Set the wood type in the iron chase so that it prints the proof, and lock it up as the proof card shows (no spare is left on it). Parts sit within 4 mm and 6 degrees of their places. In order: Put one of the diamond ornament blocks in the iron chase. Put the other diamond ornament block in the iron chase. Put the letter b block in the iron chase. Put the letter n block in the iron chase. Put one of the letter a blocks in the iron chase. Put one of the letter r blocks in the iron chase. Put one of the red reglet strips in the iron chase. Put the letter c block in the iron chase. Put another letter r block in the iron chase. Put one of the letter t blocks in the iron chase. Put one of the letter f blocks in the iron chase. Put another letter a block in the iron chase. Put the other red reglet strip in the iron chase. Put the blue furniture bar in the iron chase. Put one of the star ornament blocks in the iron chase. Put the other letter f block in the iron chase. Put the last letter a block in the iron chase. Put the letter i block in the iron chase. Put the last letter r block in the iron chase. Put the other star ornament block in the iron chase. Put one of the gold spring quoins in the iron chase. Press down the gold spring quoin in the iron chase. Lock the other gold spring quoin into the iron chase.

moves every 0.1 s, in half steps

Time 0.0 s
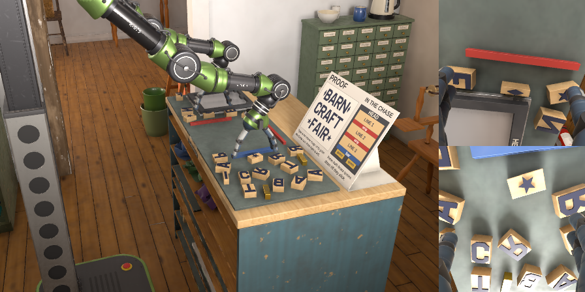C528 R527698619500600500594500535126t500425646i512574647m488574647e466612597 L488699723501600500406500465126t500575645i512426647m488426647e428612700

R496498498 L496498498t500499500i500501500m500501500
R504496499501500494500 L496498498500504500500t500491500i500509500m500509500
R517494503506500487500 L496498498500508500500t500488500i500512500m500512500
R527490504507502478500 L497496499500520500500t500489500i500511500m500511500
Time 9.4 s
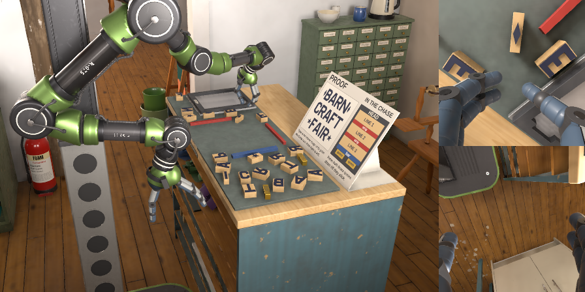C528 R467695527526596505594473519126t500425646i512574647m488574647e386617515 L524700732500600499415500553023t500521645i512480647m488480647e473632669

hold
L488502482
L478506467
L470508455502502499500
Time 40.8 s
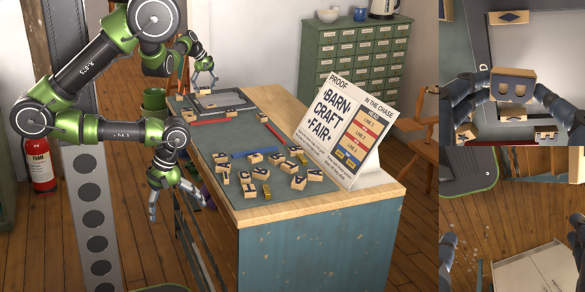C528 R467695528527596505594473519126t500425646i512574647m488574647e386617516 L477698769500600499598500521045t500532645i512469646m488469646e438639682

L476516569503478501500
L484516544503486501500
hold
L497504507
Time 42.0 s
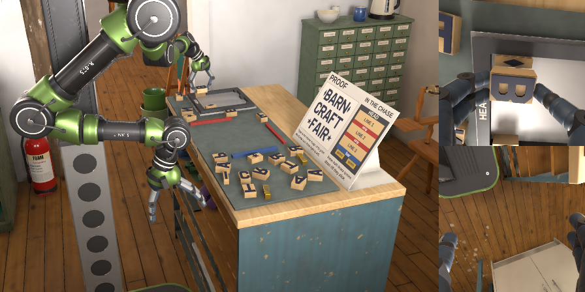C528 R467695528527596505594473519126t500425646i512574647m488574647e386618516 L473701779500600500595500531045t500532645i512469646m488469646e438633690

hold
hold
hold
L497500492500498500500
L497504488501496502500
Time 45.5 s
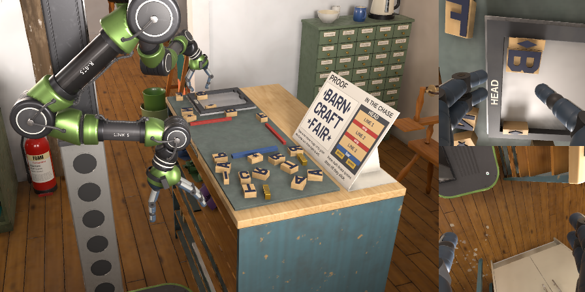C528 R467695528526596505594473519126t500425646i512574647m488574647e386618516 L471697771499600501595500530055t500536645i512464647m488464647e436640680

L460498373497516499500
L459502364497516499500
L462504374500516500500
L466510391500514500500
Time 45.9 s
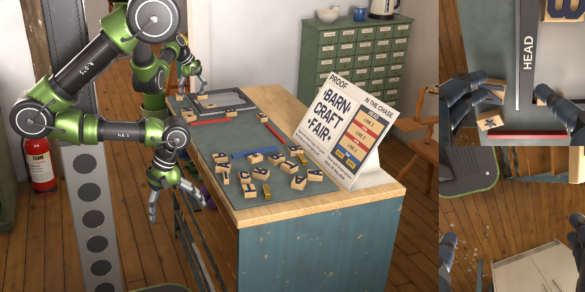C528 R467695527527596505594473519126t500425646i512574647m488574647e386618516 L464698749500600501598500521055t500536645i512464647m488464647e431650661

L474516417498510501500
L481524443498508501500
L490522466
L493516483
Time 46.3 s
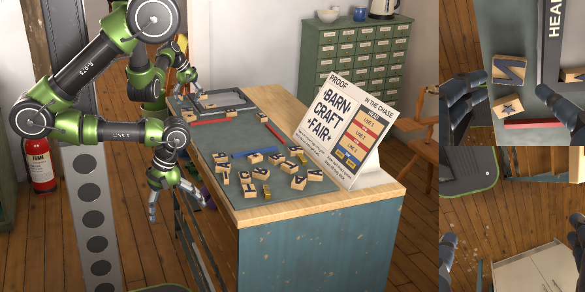C528 R467695527527596505594473519126t500425646i512574647m488574647e386617515 L460701738499600501599500516055t500536645i512464647m488464647e429653650

hold
hold
hold
hold
L498502504t500502501i500499500m500498500
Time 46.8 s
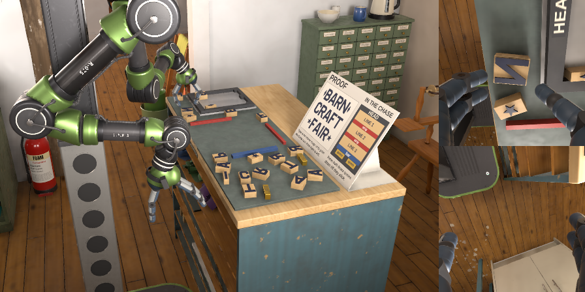C528 R467695527527596505594473519126t500425646i512574647m488574647e386617515 L460702737499600500599501516056t500536645i512464647m488464647e429653649

L496506508499500498500
L496516508t500502500
L499524506
L501532502
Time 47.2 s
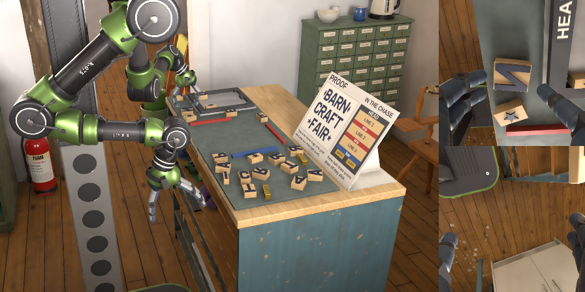C528 R467695527527596505594473519126t500425646i512574647m488574647e386617515 L459705738500600500599500516059t500539645i512463647m488463647e429652651

L502534499
L501530497
L501524497
L501516497
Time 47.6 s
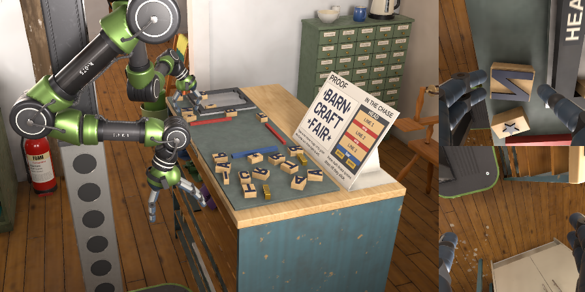C528 R467695527527596505594473519126t500425646i512574647m488574647e386617515 L459710738500600500599500516059t500539645i512463647m488463647e429652651

hold
hold
hold
Lt500496500i500504500m500504500
Lt500495500i500505500m500505500
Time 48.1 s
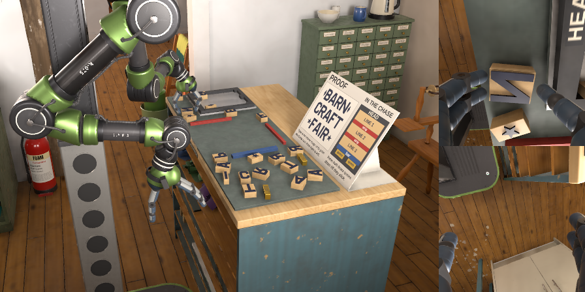C528 R467695527527596505594473519126t500425646i512574647m488574647e386617515 L459711738500600500599500516056t500537645i512465647m488464647e429652651

Lt500495500i500505500m500505500
Lt500495500i500505500m500505500
Lt500495500i500505500m500505500
Lt500500501i500501500m500505500
Lt500497499i500503499m500502499
Lt500492498i500506499m500505499
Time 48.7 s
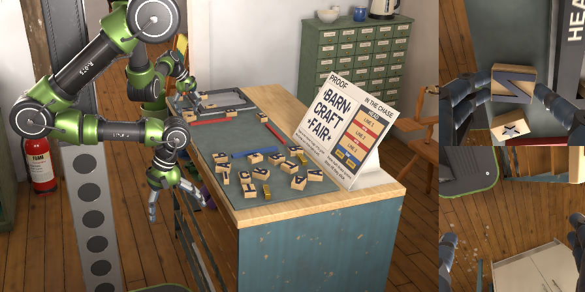C528 R467695527527596505594473519126t500425646i512574647m488574647e386617515 L459711738500600500599500516048t500534646i512469647m488469647e429652651

L502500499t500488497i500508498m500507498
Li500509498m500508498
L502498499t500489498m500509498
L499490498i500509498
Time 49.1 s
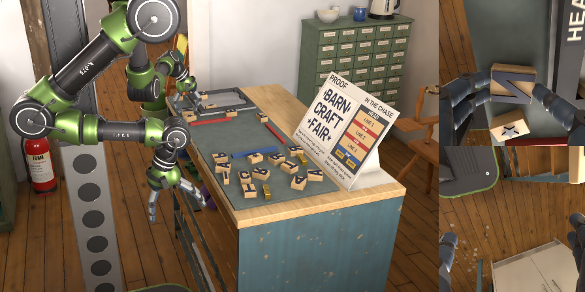C528 R467695527527596505594473519126t500425646i512574647m488574647e386617515 L460711738500600500599500516045t500532645i512469647m488469646e429652651

L499480498
L499462498
L502448499
L509448503500498500500
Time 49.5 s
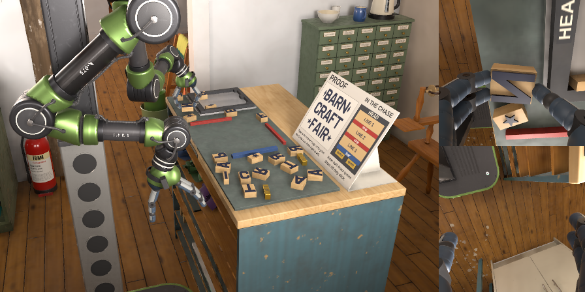C528 R467695527527596505594473519126t500425646i512574647m488574647e386617515 L459705739500600500599500516045t500532645i512469647m488469646e429652650

L517454508500496500500
L533466517500494500500
L549476527500490500500
L571486542500484500500
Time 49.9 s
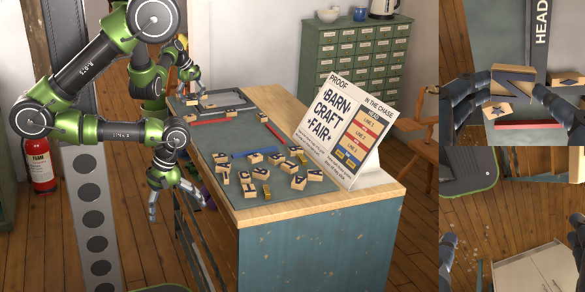C528 R467695527527596505594473519126t500425646i512574647m488574647e386617515 L465699742500600500598500520045t500532645i512469647m488469646e430652654

L586494551500482500500
L587498548500482500500
L577500540500484500500
L556506528
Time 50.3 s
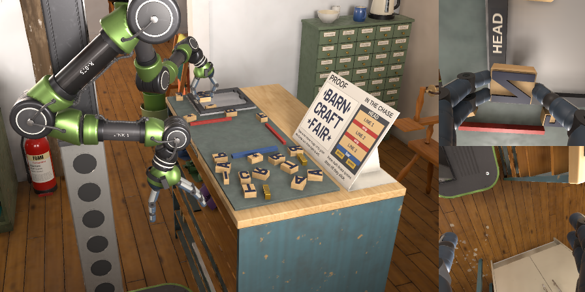C528 R467695528527596505594473519126t500425646i512574647m488574647e386617515 L479699750499600499595501530045t500532645i512469647m488469646e436649663

L537510516502492499500
L519510507
hold
hold
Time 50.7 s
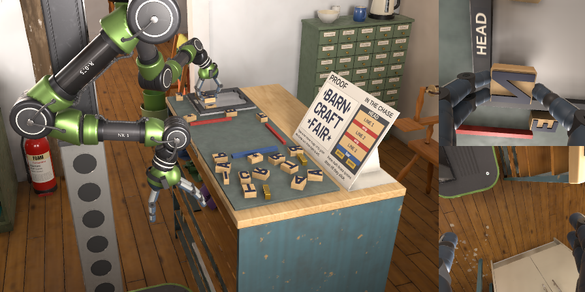C528 R467695527527596505594473519126t500425646i512574647m488574647e386617515 L483701752500600500595500532045t500532645i512469647m488469646e438647665

L501498497
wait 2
L498498494
L496498491501500502500
L496500491
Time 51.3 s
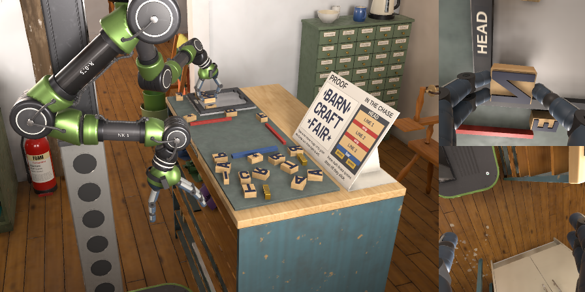C528 R467695527527596505594473519126t500425646i512574647m488574647e386617515 L483701751500600500595500532045t500532645i512469647m488469646e437648664

L498504494
L499512496
L499518498
L499524498
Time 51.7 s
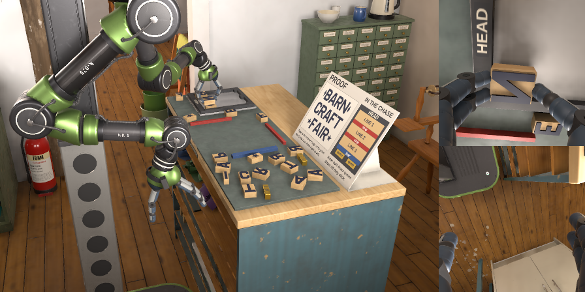C528 R467695527527596505594473519126t500425646i512574647m488574647e386617515 L482704751499600500595501532045t500532645i512469647m488469646e437648664

L501524497
L501524494
L502518492
L502512492
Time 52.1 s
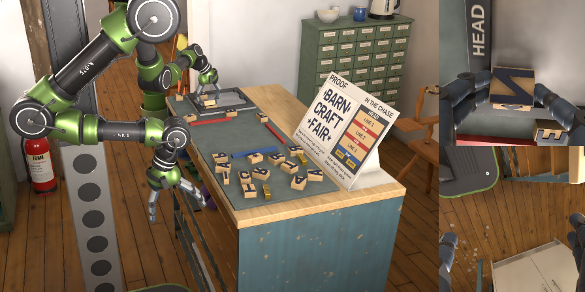C528 R467695527527596505594473519126t500425646i512574647m488574647e386617515 L483707751499600500595501532045t500532645i512469646m488470646e437648664

hold
hold
L501498494
L503488493
L503474493
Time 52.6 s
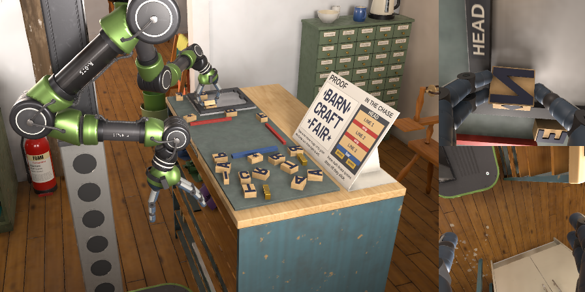C528 R467695528527596505594473519126t500425646i512574647m488574647e386618515 L483707750499600500595501532045t500532645i512470646m488470646e437648663

L501460494
L497458499
L497468502
L498480504
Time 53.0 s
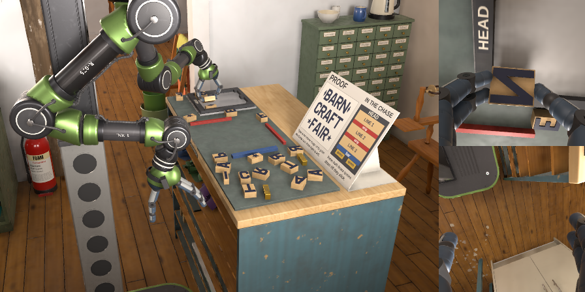C528 R467695527527596505594473519126t500425646i512574647m488574647e386617515 L483701750499600500595501532045t500532645i512470646m488470646e437648663

hold
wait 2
L499498498
hold
hold
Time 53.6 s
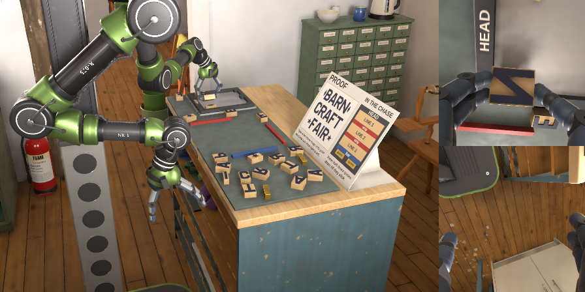C528 R467695527526596505594473519126t500425646i512574647m488574647e386617515 L483700751499600500595501532045t500532645i512470646m488470646e437648664

L511500502514500503500
L523502506526500507500
L533502510534500509500
L534502511538500511500
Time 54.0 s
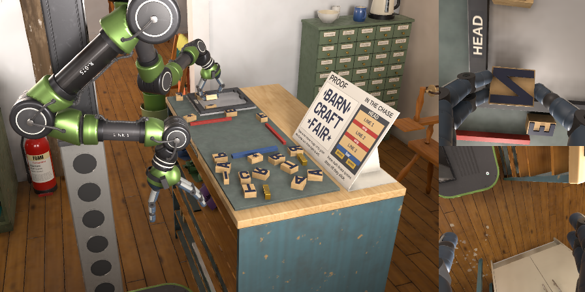C528 R467695528527596505594473519126t500425646i512574647m488574647e386617515 L485700752496599511595500532045t500532645i512470646m488470646e438649660

L533502514540500510500
L532506515537500509500
L521516510526500507500
L511526505
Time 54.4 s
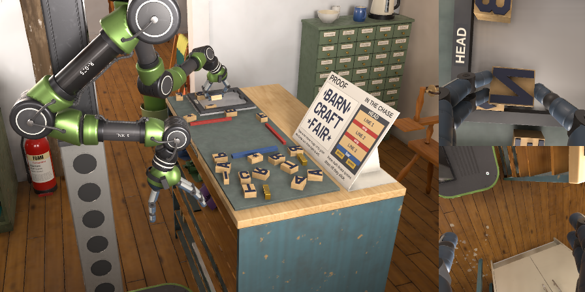C528 R467695527526596505594473519126t500425646i512574647m488574647e386617515 L491702755491594532595498532045t500532645i512470646m488470646e439650656

L503532501506500501500
L501532497
L501526497
L501518497
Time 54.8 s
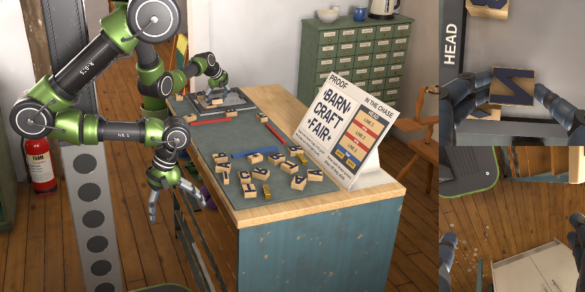C528 R467695527527596505594473519126t500425646i512574647m488574647e386617515 L491707756490594534595498532045t500532645i512470646m488470646e439650655

L499512498
hold
L499502498
hold
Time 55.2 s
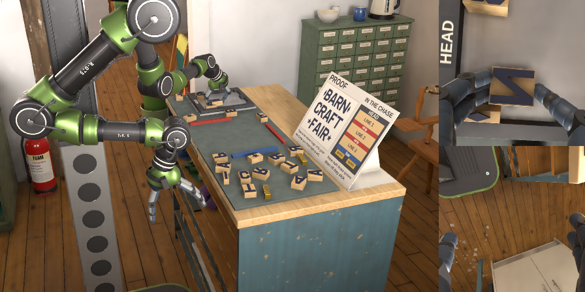C528 R467695527527596505594473519126t500425646i512574647m488574647e386617515 L491709756490594534595498532045t500532645i512470646m488470646e439650655

hold
Lt500494499i500504500m500504500
Lt500499500i500500501m500501500
Lt500502500i500499500m500499500
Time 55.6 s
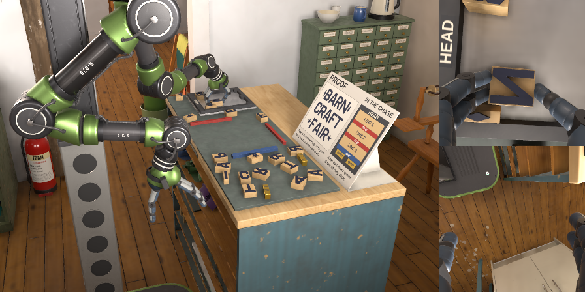C528 R467695527526596505594473519126t500425646i512574647m488574647e386617515 L491709756490594534595498532047t500532645i512469647m488469647e439650655

Lt500503500i500498500m500498500
Lt500504500i500497500m500496500
Li500496500m500496500
Li500496500
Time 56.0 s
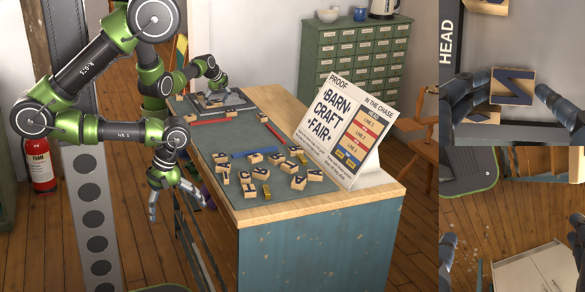C528 R467695527527596505594473519126t500425646i512574647m488574647e386617515 L491709756490594534595498532054t500536645i512466647m488465647e439650655

Lt500502500m500498500
hold
Lm500499500
L499494498
L499484498
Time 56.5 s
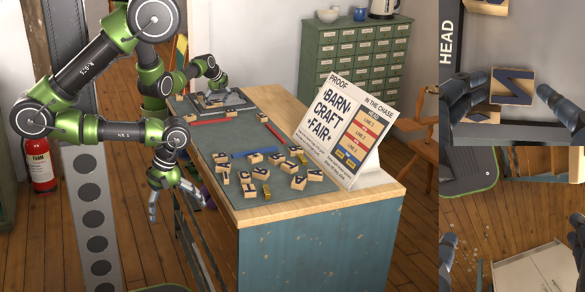C528 R467695527526596505594473519126t500425646i512574647m488574647e386617515 L491709756490594534595498532057t500538645i512463647m488464647e439650655

L499472498
L501462497
L501460497
L502464499496500498500
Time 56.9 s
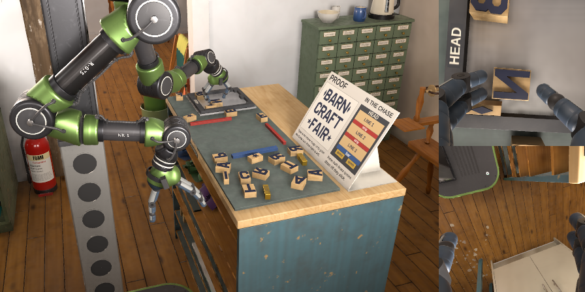C528 R467695527527596505594473519126t500425646i512574647m488574647e386617515 L491703756491594534595498532058t500538645i512463647m488464647e439651655

L500472500491500497500
L501476502482500495500
L499482503474500493500
L499486503466500491500
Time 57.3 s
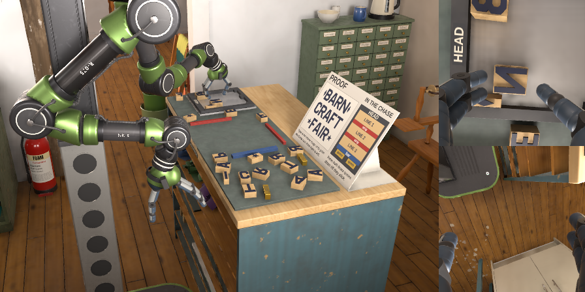C528 R467695527527596505594473519126t500425646i512574647m488574647e386617515 L491699756494597523595499532058t500538645i512463647m488464647e440649659

L498490501463502491500
L498492501466502491500
L498494501473500492500
L497494499480500494500
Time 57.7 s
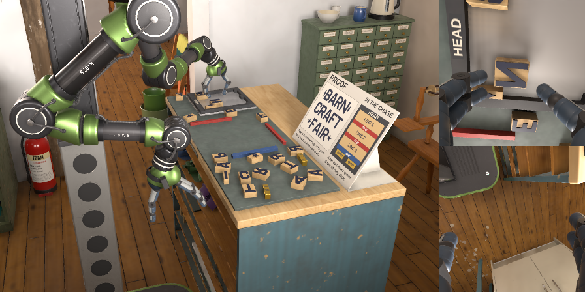C528 R467695528527596505594473519126t500425646i512574647m488574647e386617515 L491699756499600504595500532058t500538645i512463647m488464647e441646668

L499496498488500496500
hold
hold
hold
L498514501i500499500m500499500
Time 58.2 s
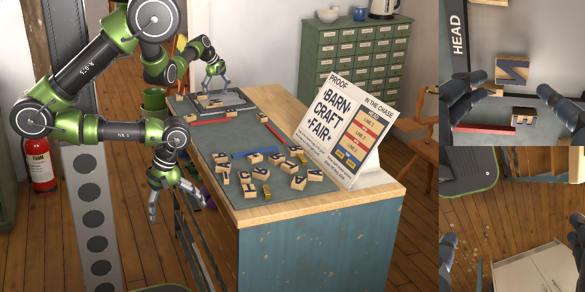C528 R467695527526596505594473519126t500425646i512574647m488574647e386617515 L491698756500600500595500532058t500538645i512463647m488464647e442645670

L497530502498498501500
L497542502
L498542501
L500536500
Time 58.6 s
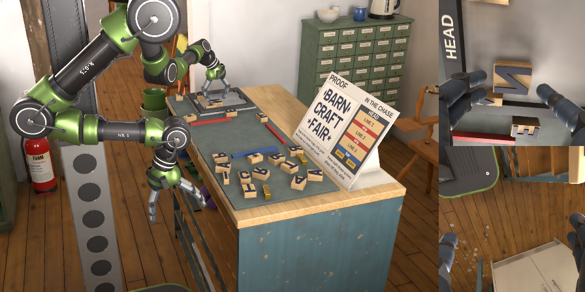C528 R467695527527596505594473519126t500425646i512574647m488574647e386617515 L491705756499600499594501533058t500538645i512463647m488463647e442644671

L500528500
L501518497
hold
hold
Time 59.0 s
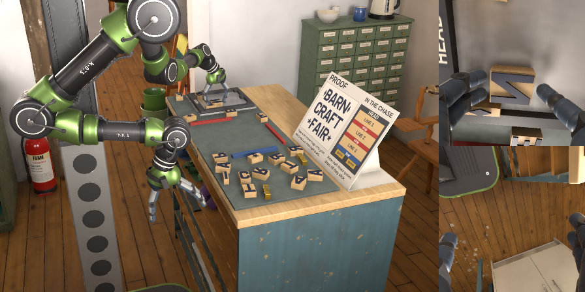C528 R467695527527596505594473519126t500425646i512574647m488574647e386617515 L491709757499600499594501533058t500538645i512463647m488463647e442644672

hold
hold
Lt500495500i500505500m500505500
hold
Lt500495500i500505500m500505500
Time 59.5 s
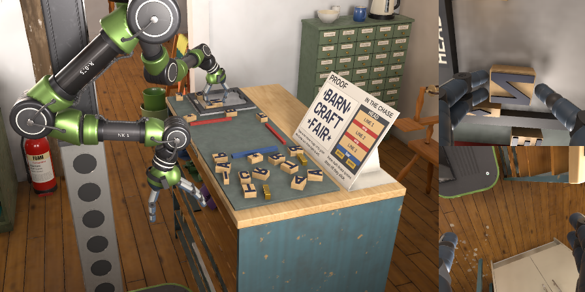C528 R467695527527596505594473519126t500425646i512574647m488574647e386617515 L491709757499600500594501533052t500535645i512466647m488466647e442644671

Lt500495500i500505500m500505500
Lt500495500i500505500m500505500
Lt500499500i500501500m500501500
Lt500495499i500504499m500503499
Lt500491498i500507498m500507498
Lt500489497i500509498m500509498
hold
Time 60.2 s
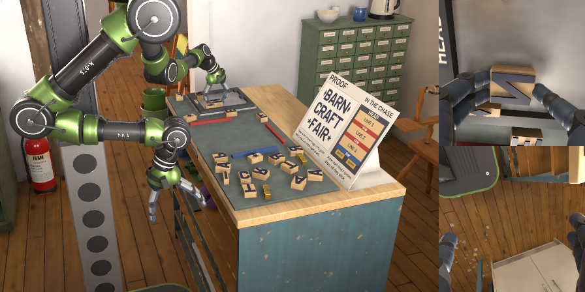C528 R467695527526596505594473519126t500425646i512574647m488574647e386617515 L491709757499600500594501533046t500531645i512469647m488469646e442644671

L499494498t500489497i500509498
L499486498t500489498
L498472497
L497456495
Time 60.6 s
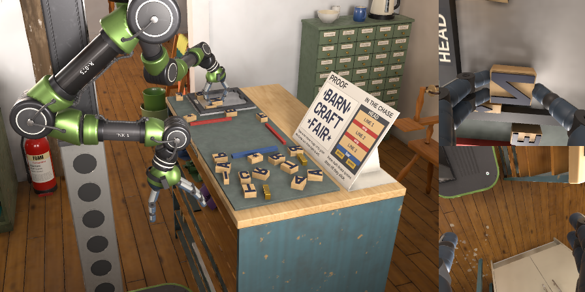C528 R467695528526596505594473519126t500425646i512574647m488574647e386617515 L491706757499600500594501533045t500531645i512469647m488469646e442644671

L494452494
L489462491
L478478485
L465490475
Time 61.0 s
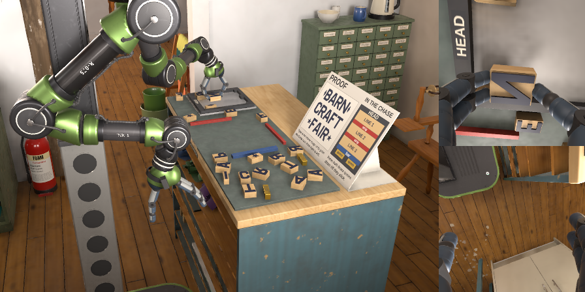C528 R467695527526596505594473519126t500425646i512574647m488574647e386617515 L488701755499600500594501533045t500531645i512469647m488469646e441645670

L460498471500502500500
L465502475
L475504483
hold
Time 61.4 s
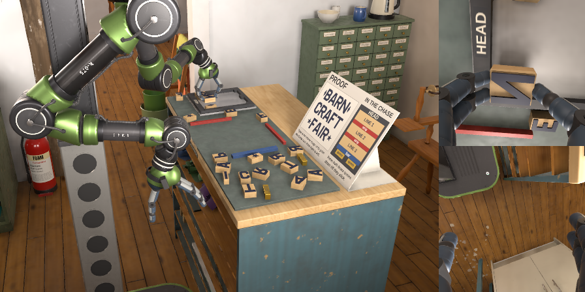C528 R467695527527596505594473519126t500425646i512574647m488574647e386617515 L483701752500600500595500532045t500531645i512469647m488469646e438647665

hold
hold
hold
L501502497
L501506497
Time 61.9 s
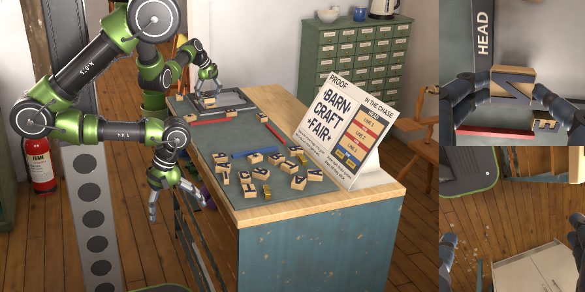C528 R467695527527596505594473519126t500425646i512574647m488574647e386617515 L482702751499600500595501532045t500531645i512469647m488469646e437648665

L501514497
L501520497
L499524498
L499524498
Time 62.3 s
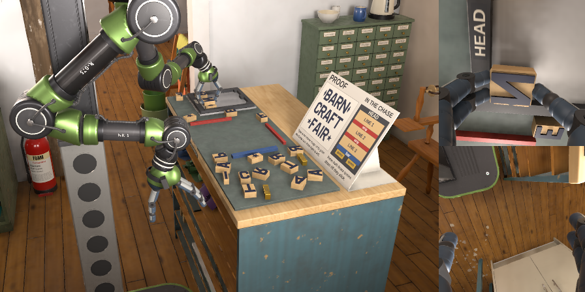C528 R467695527527596505594473519126t500425646i512574647m488574647e386617515 L482705751499600500595501532045t500531645i512469647m488469646e437648665

L501518497
L503514493
L503508493
hold
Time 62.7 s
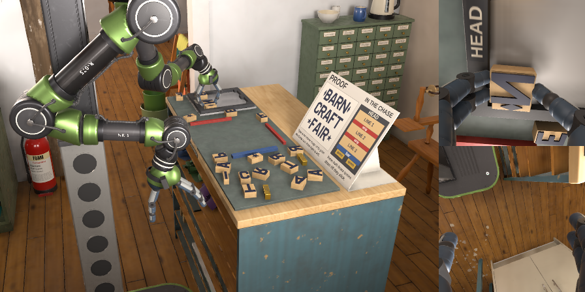C528 R467695527527596505594473519126t500425646i512574647m488574647e386617515 L483708751499600500595501532045t500531645i512469646m488469646e437648664

hold
hold
L500498500
hold
hold
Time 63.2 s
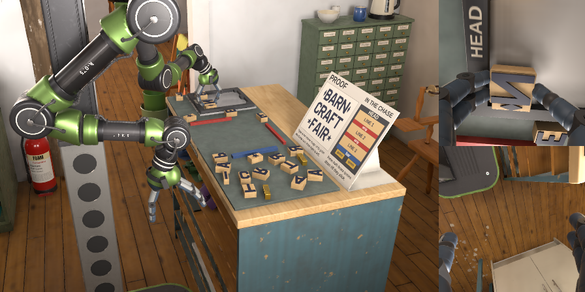C528 R467695527527596505594473519126t500425646i512574647m488574647e386617515 L483708751499600500595501532045t500531645i512469646m488469646e438648665

hold
L501498497t500493499i500505499m500505499
Lt500499500i500501500m500501500
Lt500501500i500499500m500499500
Lt500502500i500497500m500497500
Lt500503500i500496500m500496500
Li500497500m500497500
